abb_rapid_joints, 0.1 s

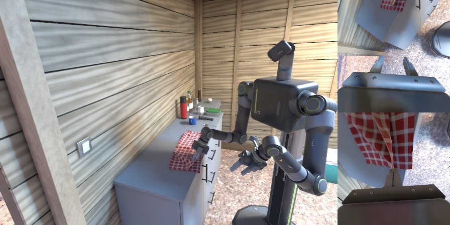R joints 8 -3 107 -9 -89 125, 511 -224 80, 42 -9 -90, -73 55 -40, 2. L joints 21 20 121 51 -106 -77, 497 178 250, 32 -50 -81, -85 21 -47, 55. Torso joints 862. Camera 1047 769 830, -33 -88 -34, -93 37 -6
T_ROB_R: MoveAbsJ [7.6,-3.5,106.8,-8.9,-88.9,124.6], vmax, fine, tool0;
T_ROB_R: g_MoveTo 1.9;
T_ROB_L: MoveAbsJ [21.2,19.8,120.9,51.0,-106.4,-77.0], vmax, fine, tool0;
T_ROB_L: g_MoveTo 54.8;
Set_torso [862.1];

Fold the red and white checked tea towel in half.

T_ROB_R: MoveAbsJ [9.3,-2.3,109.4,-7.9,-93.2,124.9], vmax, fine, tool0;
T_ROB_R: g_MoveTo 0.4;
